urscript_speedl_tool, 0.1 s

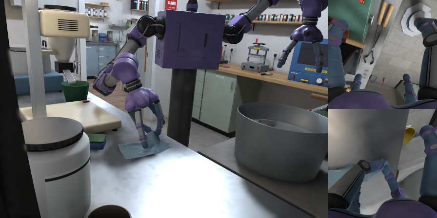R -9 378 874, 45 88 -11, 86 -47 -22, 0, tips 0 -9 180, 116 0 177, -1 10 180, -115 0 177. L 651 115 1170, 0 100 0, -96 0 -27, 195, tips 0 110 179, 110 0 179, 0 -110 179, -110 0 179. Camera 414, 2 31 95, 100 -7 0

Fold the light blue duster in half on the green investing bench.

speedl(in_tool([-0.041, 0.043, 0.022, -0.01, 0.13, -0.43]), a=5) # right
rq_move(255) # right
set_thumb([0.000, 0.000, 0.000]) # right
set_index([0.000, 0.000, 0.000]) # right
set_middle([0.000, 0.000, 0.000]) # right
set_ring([0.000, 0.000, 0.000]) # right
speedl(in_tool([0.000, 0.000, 0.000, 0.00, 0.00, 0.00]), a=5) # left
rq_move(0) # left
set_thumb([0.000, 0.000, 0.000]) # left
set_index([0.000, 0.000, 0.000]) # left
set_middle([0.000, 0.000, 0.000]) # left
set_ring([0.000, 0.000, 0.000]) # left
